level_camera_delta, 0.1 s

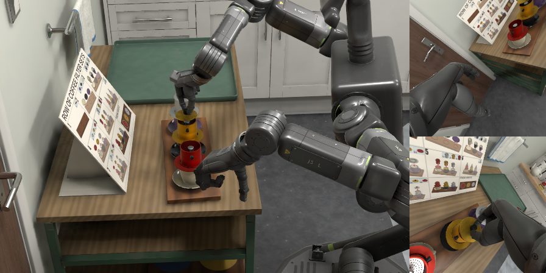R -75 917 1523, 0 100 0, -58 0 82, 4, tips 15 32 124, 16 57 126, 7 45 62, -10 43 56, -22 42 51. L 22 859 1072, 0 100 1, 87 0 -50, 80, tips 15 1 125, 24 -95 126, 6 -94 125, -10 -40 66, -21 -39 60. Base. Camera 1099, -1 56 83, 100 2 0

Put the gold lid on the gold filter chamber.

R500512500500500500496t501512496i502488496m500500500r500500500l501500501 L500500500500500500501t500501500i500500500m500500500l500500500 B500500500
